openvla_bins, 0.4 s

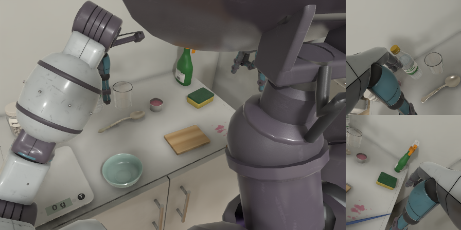R 249 -128 914, -9 77 63, -56 -56 61, 77, tips 22 -11 153, 21 119 156, 8 55 93. L -222 -87 795, -8 77 64, 54 57 -62, 119, tips 21 14 152, 30 -130 154, 6 -130 154. Camera 639, 8 -77 -64

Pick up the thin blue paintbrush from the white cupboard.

124 143 130 128 116 123 119 128 139 128 128 119 128 128 128 128 128 128 128 128 128 128 255 128 128 128 128 128 128 128 128 128
